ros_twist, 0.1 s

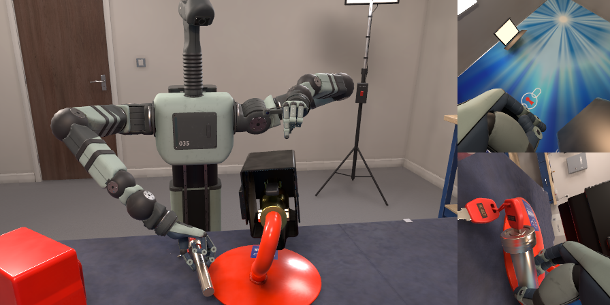R 547 -5 41, 39 24 -89, -17 97 18, 20, tips 14 23 105, 20 54 105, 5 56 105, -9 35 48. L 523 204 351, 66 -24 -71, -67 24 -71, 0, tips 17 -37 68, 14 -40 105, 5 -37 62, -9 -34 56. Camera 1323 -25 565, -95 11 -30, 12 99 0

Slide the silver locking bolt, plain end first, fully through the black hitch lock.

right_twist: {linear: {x: -0.024, y: -0.003, z: 0.152}, angular: {x: -0.15, y: -0.23, z: 0.43}}
right_gripper: {position: 0.005}
right_thumb: {thumb_x: 0.000, thumb_y: 0.000, thumb_z: 0.000}
right_index: {index_x: 0.000, index_y: 0.000, index_z: 0.000}
right_middle: {middle_x: 0.000, middle_y: 0.000, middle_z: 0.000}
right_ring: {ring_x: 0.000, ring_y: 0.000, ring_z: 0.000}
left_twist: {linear: {x: -0.004, y: 0.000, z: 0.002}, angular: {x: 0.00, y: 0.00, z: 0.00}}
left_gripper: {position: 0.000}
left_thumb: {thumb_x: 0.000, thumb_y: 0.000, thumb_z: 0.000}
left_index: {index_x: 0.000, index_y: 0.000, index_z: 0.000}
left_middle: {middle_x: 0.000, middle_y: 0.000, middle_z: 0.000}
left_ring: {ring_x: 0.000, ring_y: 0.000, ring_z: 0.000}
